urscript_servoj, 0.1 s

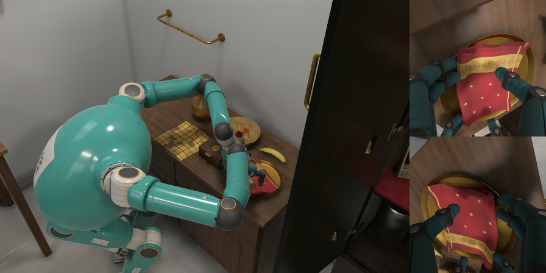R joints 118 59 -80 111 70 -75 -112, 568 -75 45, 33 9 -94, -91 -24 -34, 53, tips 0 -35 145, 12 36 147, -12 34 147. L joints 116 47 -75 111 -114 93 103, 537 47 46, 33 8 -94, 91 23 34, 53, tips 0 34 146, 12 -37 147, -12 -34 146. Torso joints 219. Base. Camera 270 -1040 1213, 8 74 -67, 99 -12 -1
servoj([2.0634, 1.0226, -1.4036, 1.9412, 1.2222, -1.3037, -1.9500]) # right
rq_move(148) # right
set_thumb([0.000, -0.035, 0.145]) # right
set_index([0.012, 0.036, 0.147]) # right
set_middle([-0.012, 0.034, 0.147]) # right
servoj([2.0311, 0.8266, -1.3164, 1.9378, -1.9829, 1.6208, 1.8054]) # left
rq_move(149) # left
set_thumb([0.000, 0.034, 0.146]) # left
set_index([0.012, -0.037, 0.147]) # left
set_middle([-0.012, -0.034, 0.146]) # left
set_torso([0.219])
set_base([0.000, 0.000, 0.0000])

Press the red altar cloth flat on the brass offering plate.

servoj([2.0886, 1.0237, -1.3840, 1.9242, 1.2920, -1.3398, -1.9635]) # right
rq_move(151) # right
set_index([0.012, 0.032, 0.146]) # right
set_middle([-0.012, 0.035, 0.146]) # right
servoj([2.0467, 0.8342, -1.2854, 1.9316, -1.9278, 1.6326, 1.7884]) # left
rq_move(164) # left
set_thumb([0.000, 0.031, 0.146]) # left
set_index([0.012, -0.032, 0.147]) # left
set_middle([-0.012, -0.030, 0.146]) # left
set_base([0.000, 0.000, 0.0002])
